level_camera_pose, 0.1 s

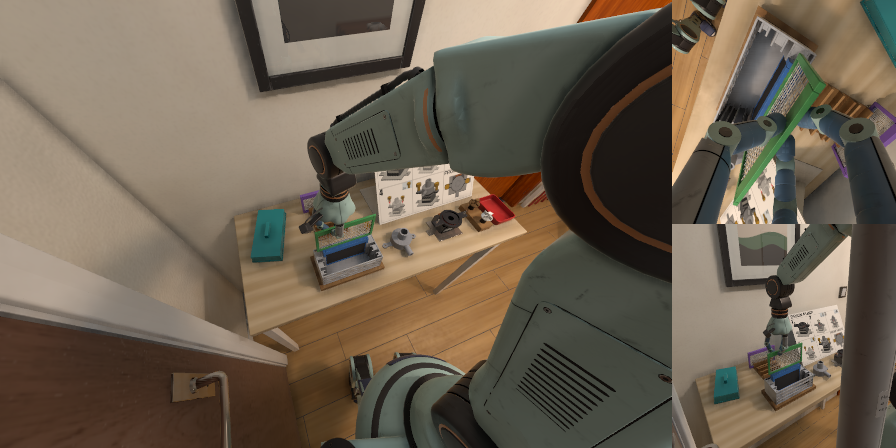R -7 494 320, -3 100 3, -34 -4 94, 12, tips 0 -6 146, 15 10 147, -15 10 147. Base. Camera 1523, 0 83 56, 100 0 0
R498624330497600503466496594012t500500500i500500500m500500500 B500500500

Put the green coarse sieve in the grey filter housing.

R501625321497600503466496594000t500514491i497489497m504489496
